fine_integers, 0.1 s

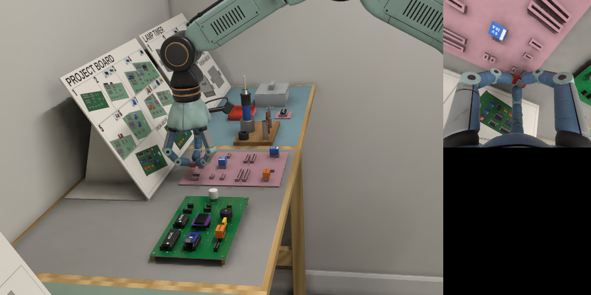R 597 -76 887, 0 0 -100, 12 99 0, 17, tips 0 -17 133, 14 8 133, -14 8 132. Camera 397 1049 1354, 11 -93 -36, -99 -9 -8
59707,-7633,88662,-1951,-31340,-1,1664,0,-1688,13266,1448,801,13283,-1360,750,13244

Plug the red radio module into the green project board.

59796,-7650,88789,-1949,-31320,-4,222,0,-1410,13118,1086,588,13037,-1045,632,13032
